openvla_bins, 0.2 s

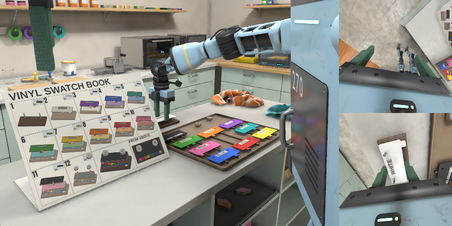R -32 14 1258, 1 95 30, 70 21 -68, 47. L -165 -46 307, 0 95 31, 19 -30 93, 110. Base. Camera 434, 0 -95 -30

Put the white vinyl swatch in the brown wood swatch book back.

128 135 129 128 128 128 87 128 128 128 128 128 128 255 128 128 128
